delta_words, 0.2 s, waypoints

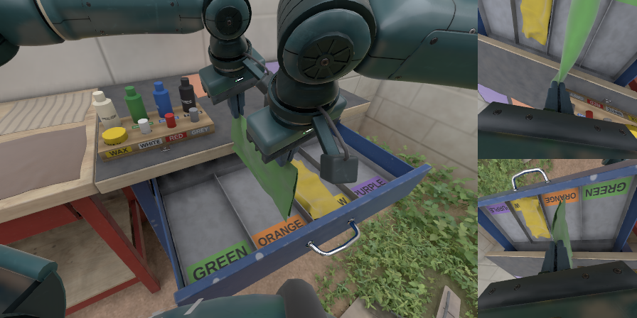R 75 219 255, 7 92 38, -87 24 -43, 2. L -4 218 412, 7 92 38, -87 24 -43, 2. Base. Head 14 41. Camera 1175, 0 66 75, 100 0 0

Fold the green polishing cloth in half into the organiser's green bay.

R right 4 down 72 away 5 cw 1 tipright 2 open 2 L down 73 away 3 tipaway 1 tipright 2 close 2 B500500500
